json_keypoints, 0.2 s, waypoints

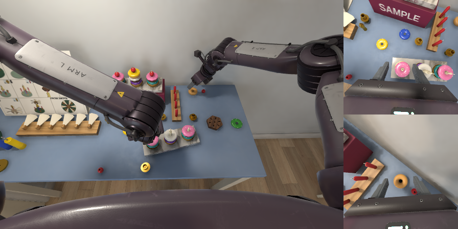R 698 -146 71, 31 29 -91, 67 -74 0, 68. L 392 81 125, 42 9 -90, 21 -98 0, 64. Base. Head -2 56. Camera 127 -4 634, 55 -2 -83, -4 -100 0
{"right": {"points": [660.1, -180.6, 179.3, 668.0, -113.8, 70.6, 727.2, -178.8, 70.6]}, "left": {"points": [341.9, 69.4, 233.6, 400.9, 39.6, 125.1, 383.2, 121.7, 125.4]}, "base": [0.0, 0.0, 0.000], "head": [-0.036, 0.979]}

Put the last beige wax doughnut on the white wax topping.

{"right": {"points": [660.2, -180.1, 179.4, 668.1, -113.6, 70.5, 727.3, -178.7, 70.6]}, "left": {"points": [363.3, 101.2, 240.8, 422.2, 71.5, 132.1, 404.4, 153.6, 132.4]}, "base": [0.0, 0.1, 0.000]}
